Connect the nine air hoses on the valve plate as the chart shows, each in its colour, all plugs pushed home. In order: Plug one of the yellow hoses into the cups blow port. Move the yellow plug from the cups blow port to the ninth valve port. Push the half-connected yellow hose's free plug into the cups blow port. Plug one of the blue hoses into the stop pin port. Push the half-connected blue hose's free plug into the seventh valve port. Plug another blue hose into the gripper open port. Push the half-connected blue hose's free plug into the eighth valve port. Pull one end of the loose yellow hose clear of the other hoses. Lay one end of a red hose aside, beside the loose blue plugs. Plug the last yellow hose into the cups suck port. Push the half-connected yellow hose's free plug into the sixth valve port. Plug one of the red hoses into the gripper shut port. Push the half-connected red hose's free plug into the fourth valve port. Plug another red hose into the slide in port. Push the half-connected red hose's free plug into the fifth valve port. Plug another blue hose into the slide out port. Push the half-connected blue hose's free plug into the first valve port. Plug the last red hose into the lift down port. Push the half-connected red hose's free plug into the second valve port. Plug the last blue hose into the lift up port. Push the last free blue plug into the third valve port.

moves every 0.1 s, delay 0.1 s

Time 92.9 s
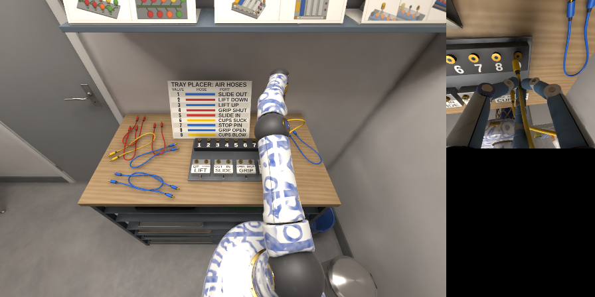C550 R564650407513596476585477453005t500488648i507506647m491506648e533587342 E500550

R500504500
R500504503
R500501500
R500500498
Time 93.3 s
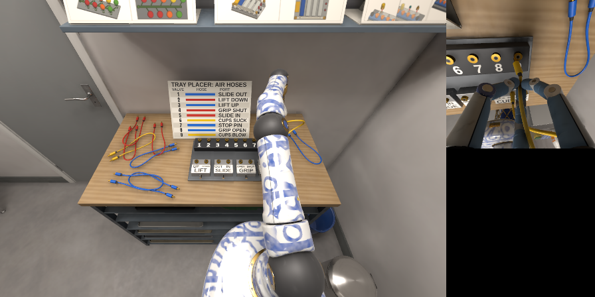C550 R564651407513596476585477453004t500489647i507506646m492506647e533587342 E500550

hold
hold
hold
hold
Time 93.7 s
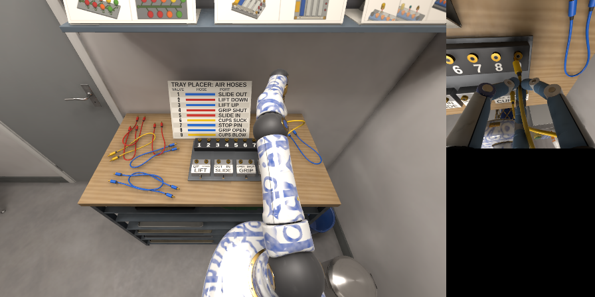C550 R564651406513596476585477453004t500489647i507506646m492506647e533587342 E500550

hold
hold
R500481500
R500463501
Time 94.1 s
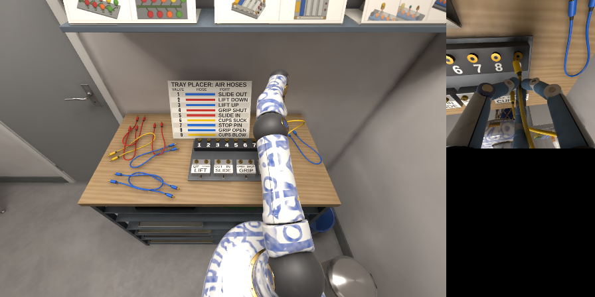C550 R564650406513596476585477453004t500489648i507506647m492506647e533586342 E500550

R500469500
R500488499
hold
hold
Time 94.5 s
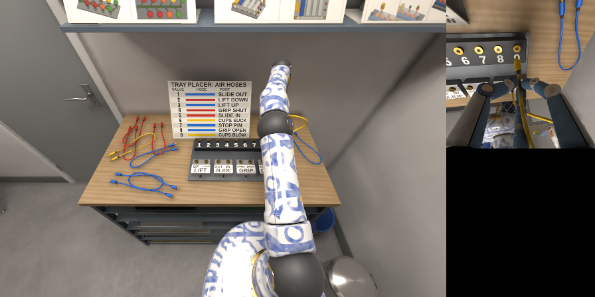C550 R564640406513596476585477453005t500488648i507506647m491506648e535584341 E500550

hold
hold
R500502501501509500500
R501503501503518499500
